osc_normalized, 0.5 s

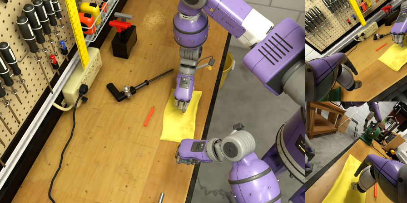R 204 -388 46, 2 0 -100, 68 74 1, 10, tips 15 29 124, 15 64 125, 6 44 75, -10 40 66. L 342 -153 136, 8 -7 -99, -67 73 -10, 10, tips 15 -29 124, 15 -64 125, 7 -44 74, -10 -40 66. Camera 644 217 1062, -27 -54 -80, -88 47 -2

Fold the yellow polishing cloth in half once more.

[0.032, 0.013, -0.024, -0.006, 0.033, 0.065, 0.79, 0.000, 0.000, 0.000, 0.000, 0.000, 0.000, 0.000, 0.000, 0.000, 0.000, 0.000, 0.000, 0.026, 0.027, 0.018, 0.008, 0.020, -0.005, 0.80, 0.000, 0.000, 0.000, 0.000, 0.000, 0.000, 0.000, 0.000, 0.000, 0.000, 0.000, 0.000]
